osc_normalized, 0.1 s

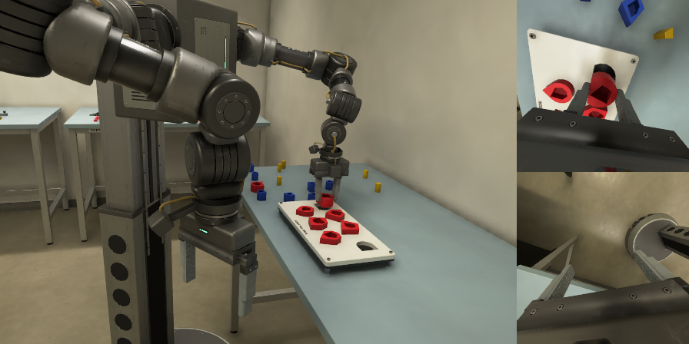R 346 -476 1007, 0 0 -100, -92 38 0, 110. L 435 197 924, 0 0 -100, 84 54 0, 46. Base. Camera 538 -934 1357, -27 91 -31, 96 29 4

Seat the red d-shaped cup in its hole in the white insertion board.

[0.000, 0.000, 0.000, 0.000, 0.000, 0.000, -1.00, -0.005, 0.010, -0.005, 0.000, 0.000, 0.000, 0.24, 0.000, 0.000, 0.000]
